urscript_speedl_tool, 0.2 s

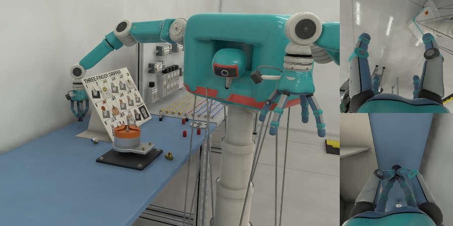R -416 475 1649, 1 100 0, -42 1 91, 6, tips 0 -8 122, 10 0 123, 0 11 123, -9 0 123. L 283 231 779, 0 100 0, -69 0 72, 126, tips 0 73 123, 73 0 123, 0 -73 123, -73 0 123. Base. Camera 536, 1 26 96, 100 -3 0

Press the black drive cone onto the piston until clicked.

speedl(in_tool([0.031, -0.034, -0.057, 0.00, 0.00, 0.00]), a=5) # right
rq_move(255) # right
set_thumb([0.000, 0.000, 0.000]) # right
set_index([0.000, 0.000, 0.000]) # right
set_middle([0.000, 0.000, 0.000]) # right
set_ring([0.000, 0.000, 0.000]) # right
speedl(in_tool([0.000, 0.000, 0.000, 0.00, 0.00, 0.00]), a=5) # left
rq_move(0) # left
set_thumb([0.000, 0.000, 0.000]) # left
set_index([0.000, 0.000, 0.000]) # left
set_middle([0.000, 0.000, 0.000]) # left
set_ring([0.000, 0.000, 0.000]) # left
set_base([0.000, 0.000, 0.00])
